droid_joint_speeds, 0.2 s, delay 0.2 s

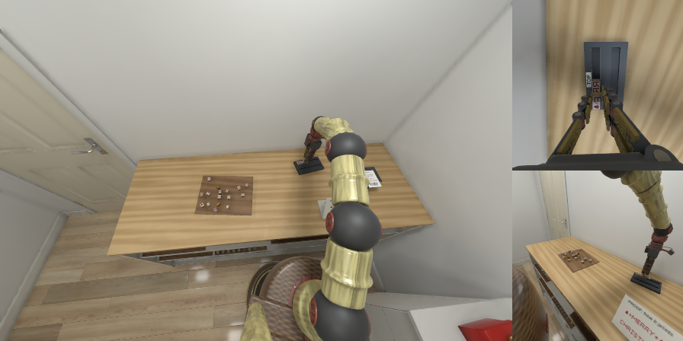R joints -5 56 20 51 1 54 -117, 802 76 932, -1 1 -100, -85 -53 1, 19. Torso joints 355. Base. Camera 51 211 1833, 53 14 -84, 26 -96 0

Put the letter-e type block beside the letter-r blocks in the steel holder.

[0.05, 0.15, -0.05, -0.13, 0.00, 0.02, -0.05, 0.90, 0.000, 0.000, 0.000, 0.00]
